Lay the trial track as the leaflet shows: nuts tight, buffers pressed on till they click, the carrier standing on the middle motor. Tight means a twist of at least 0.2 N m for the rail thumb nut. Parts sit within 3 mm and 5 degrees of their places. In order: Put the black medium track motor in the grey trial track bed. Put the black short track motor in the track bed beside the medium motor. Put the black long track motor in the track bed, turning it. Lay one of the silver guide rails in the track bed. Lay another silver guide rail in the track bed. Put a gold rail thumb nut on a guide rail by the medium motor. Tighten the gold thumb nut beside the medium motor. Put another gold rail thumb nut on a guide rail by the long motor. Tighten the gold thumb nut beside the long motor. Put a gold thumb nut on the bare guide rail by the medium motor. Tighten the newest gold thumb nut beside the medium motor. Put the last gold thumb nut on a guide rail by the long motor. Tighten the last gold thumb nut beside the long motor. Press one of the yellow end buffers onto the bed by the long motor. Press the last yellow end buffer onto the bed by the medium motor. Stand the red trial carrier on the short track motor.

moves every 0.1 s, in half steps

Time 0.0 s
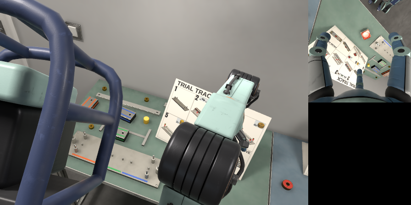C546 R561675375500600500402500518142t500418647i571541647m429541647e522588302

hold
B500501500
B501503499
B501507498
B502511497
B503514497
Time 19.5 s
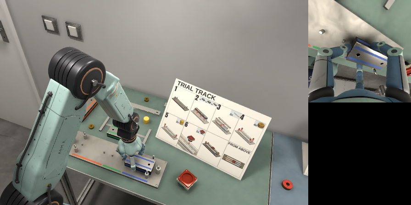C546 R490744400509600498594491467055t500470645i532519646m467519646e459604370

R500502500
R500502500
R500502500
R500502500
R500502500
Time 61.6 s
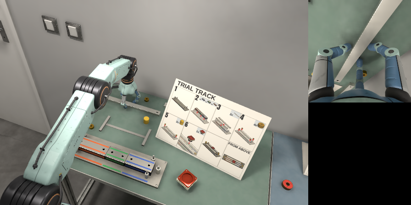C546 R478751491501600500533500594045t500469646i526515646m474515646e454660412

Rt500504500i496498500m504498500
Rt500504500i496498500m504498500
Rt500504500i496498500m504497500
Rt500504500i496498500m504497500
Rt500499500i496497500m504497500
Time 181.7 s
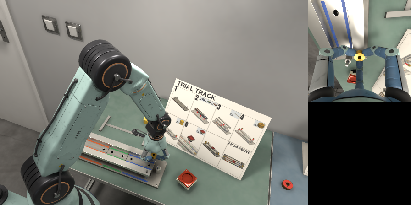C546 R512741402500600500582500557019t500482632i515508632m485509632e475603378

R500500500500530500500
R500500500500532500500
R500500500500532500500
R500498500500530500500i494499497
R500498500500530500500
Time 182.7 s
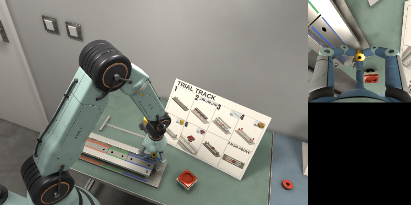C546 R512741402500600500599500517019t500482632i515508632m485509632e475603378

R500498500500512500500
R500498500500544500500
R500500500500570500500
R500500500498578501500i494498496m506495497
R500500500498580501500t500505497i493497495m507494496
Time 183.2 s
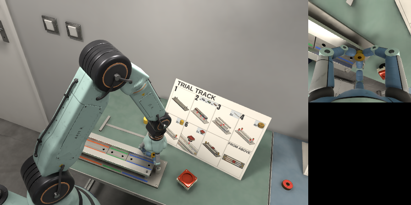C546 R512741402499600500594501465019t500482632i514508632m485509632e475604378

R500500500500580500500i492496495m508494495
R500498500500578500500t500506497i492496495
R500498500500580500500m508494494
R500500500500580500500
R500500500500580500500
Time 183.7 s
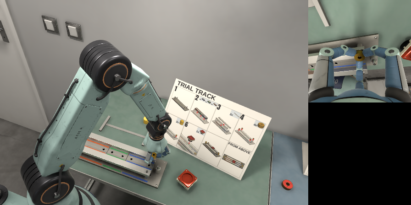C546 R512741402499600500545501411018t500483632i514508632m485508632e475604378

R500498500500580500500
R500498500500580500500
R500500500500578500500
R500500500498580501500
R500498500498580501500
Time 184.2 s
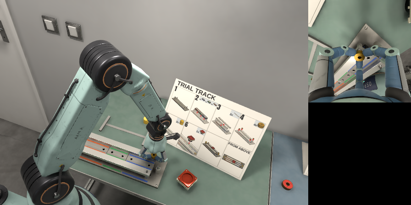C546 R512741402499600500472500404018t500483632i514508632m485508632e475604378

R500498500500568500500
R500500500499538498500
Rt500505497i493497496m507495495
Rt500503498i494498497m505496497
hold
R500500500500500500500t500502499i496499498m503497498
Rt500501500i499500500m501499500
Rt500499500i501501500m499501500
Rt500496500i503502500m497502500
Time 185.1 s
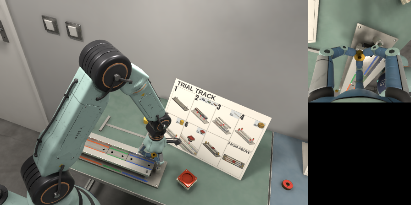C546 R512741402500600500449500414021t500481633i515509632m484509633e475603378

Ri503502499
hold
Rm498501500
Ri501500500
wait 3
R500500500500490500500
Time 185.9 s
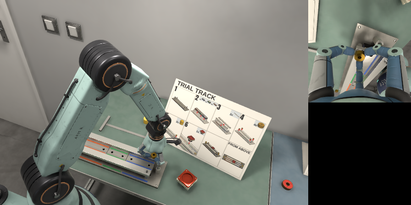C546 R512741402500600500449500414028t500478632i518510631m481511632e475603378

R500500500500466500500
R500500500500448500500
R500500500500440500500
R500500500500438500500
R500500500500438500500
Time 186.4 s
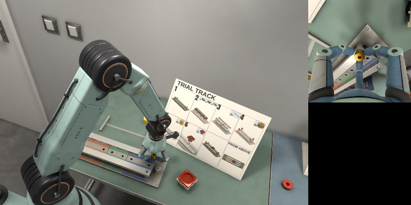C546 R512741402500600500492500400028t500478632i519510631m480511632e475604378

R500500500500438500500
R500500500502438499500i501501501
R498500501502438499500
R500500500500438500500
R500500500500440500500
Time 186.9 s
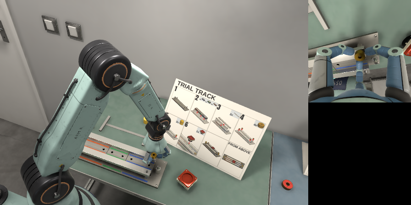C546 R512741402500600500549500413029t500478632i519511632m480511632e475603378

R500500500500438500500
R500500500500438500500
R500500500500438500500
R502500499500440500500
R502500499500440500500
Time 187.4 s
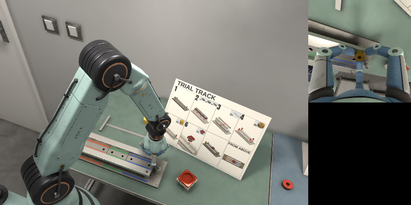C546 R512741402500600500588500453029t500478632i519511632m480511632e475603378

R500500500500438500500
R498500501500438500500
R498500501500438500500
R500500500500440500500
R500500500501440502500
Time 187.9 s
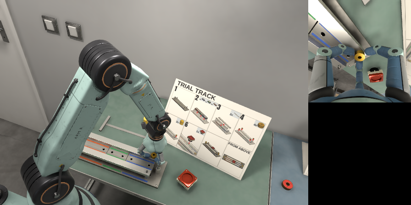C546 R512741402500600500600500510029t500478632i519511632m480511632e475603378

R500500500501438502500
R502500499500438500500
R502500499500438500500
R500500500500440500500
R500500500500438500500
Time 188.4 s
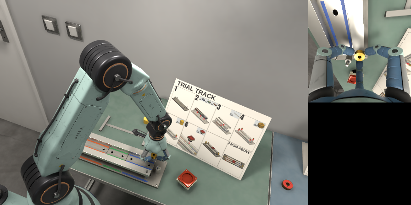C546 R512741402499600500578501563029t500478632i519511632m480511632e475604378

R500500500500438500500
R498500501500450500500
R498500501500474500500
hold
hold
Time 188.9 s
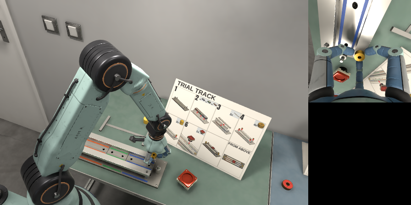C546 R512741402499600500551501586029t500478632i519511632m480511632e475604378

R500500500500500500500
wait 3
Rt500505500i496498500m504498500
hold
Ri496498500m504498500
Rt500499500i496497500m504498500
Ri496497500m500501500
Rt500502499i497498498m503499498
R500502500t500505498i495497496m506497496
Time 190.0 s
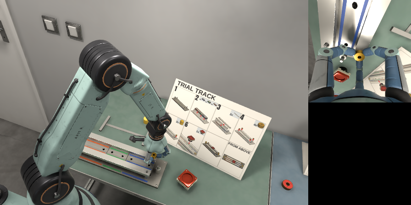C546 R512741402499600500551501586021t500480633i515508633m484509633e475604378

Rt500505497i494497495m507496496
Ri495497496
hold
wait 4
R500500500500512500500
R500500500500542500500
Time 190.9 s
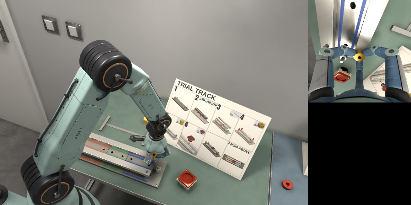C546 R512741402499600500558501582019t500482632i515508632m485509632e475604378

R500500500500568500500
R500500500500578500500
R500500500500580500500t500505498i493498496m506496496
R500500500500578500500t500505497i492497495m507495495
R500500500500578500500t500506497i491497495m508495495
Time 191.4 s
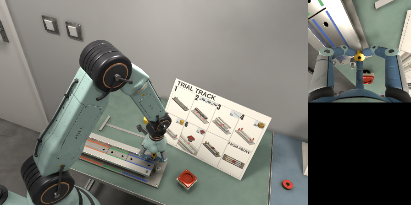C546 R512741402499600500597501523018t500482632i515507632m485509632e475604378

R502500499500580500500
R502498499500580500500
R500500500500580500500m507494495
R500500500500580500500
R500500500500578500500
